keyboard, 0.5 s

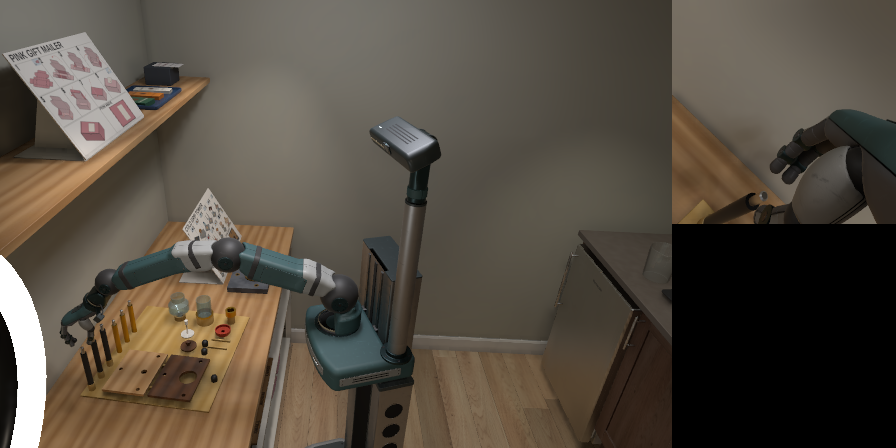R -726 1043 1160, 0 100 0, -100 0 -4, 32, tips 15 23 124, 24 70 125, 6 70 125. Base. Camera 1252, 2 47 88, 100 -4 0

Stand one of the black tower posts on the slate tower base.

> a1 f39
